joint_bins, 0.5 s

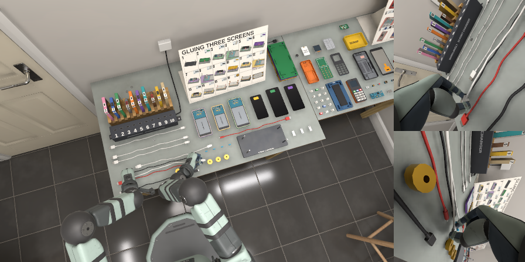R joints 111 -14 26 100 70 8 13, 489 -210 22, -13 -66 -74, 98 -19 0, 1, tips 12 30 104, 13 51 105, 6 37 55, -8 35 49. L joints 120 3 37 112 51 23 8, 500 122 41, 0 21 -98, -100 0 0, 5, tips 12 -27 104, 13 -51 106, 6 -38 53, -8 -36 47. Torso joints 697. Base. Camera 320 -114 1253, 25 -9 -96, -28 -96 2

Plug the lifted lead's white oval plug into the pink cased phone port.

135 133 131 134 124 131 128 2 128 128 128 128 128 128 128 128 128 128 128 128 130 132 128 130 125 129 126 0 128 128 128 128 128 128 128 128 128 128 128 128 128 128 128 128
